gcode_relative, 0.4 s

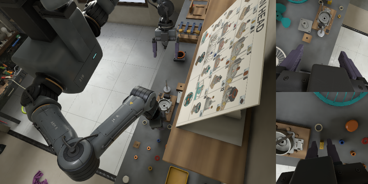R 468 -112 59, 15 3 -99, 38 -93 3, 27. L 412 189 218, 9 -49 -87, -98 -18 0, 94. Base. Camera 631 -364 907, -34 40 -85, 91 36 -20

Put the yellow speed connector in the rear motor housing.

T1 G91 G1 X-7.6 Y-0.7 Z5.3 A-3.4 B4.5 C35.3 S37.9
